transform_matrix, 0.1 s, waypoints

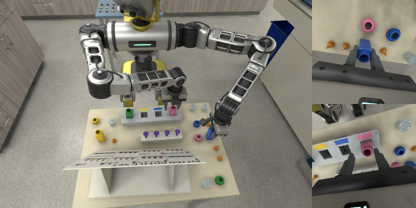R 272 133 932, 0 1 -100, -2 100 1, 52. L 405 313 899, 0 0 -100, -100 3 0, 32. Base. Camera 747 8 1614, -59 6 -81, 7 100 2
right matrix: -1.000 -0.024 0.003 0.272 -0.024 1.000 0.006 0.133 -0.004 0.006 -1.000 0.932; gripper: 0.052
left matrix: -0.027 -1.000 0.002 0.405 -1.000 0.027 -0.003 0.313 0.003 -0.002 -1.000 0.899; gripper: 0.032
base: 0.000 0.000 0.000

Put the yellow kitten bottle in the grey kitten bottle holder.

right matrix: -1.000 -0.023 0.001 0.314 -0.023 1.000 -0.005 -0.003 -0.001 -0.005 -1.000 0.958
left matrix: -0.024 -1.000 0.002 0.376 -1.000 0.024 -0.003 0.238 0.003 -0.002 -1.000 0.944; gripper: 0.025
base: 0.000 0.000 0.001
